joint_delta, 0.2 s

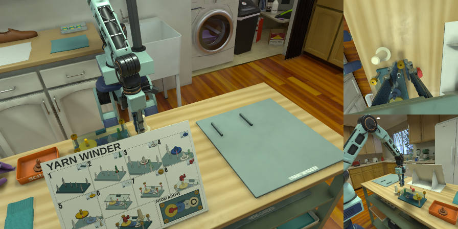R joints 26 34 26 105 -20 45 -86, 510 -51 92, 0 0 -100, 99 10 0, 23. Torso joints 380. Base. Camera 1270 -192 740, -74 28 -61, 39 92 -6

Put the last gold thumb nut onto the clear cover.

R566500565502461523268490 B500500500
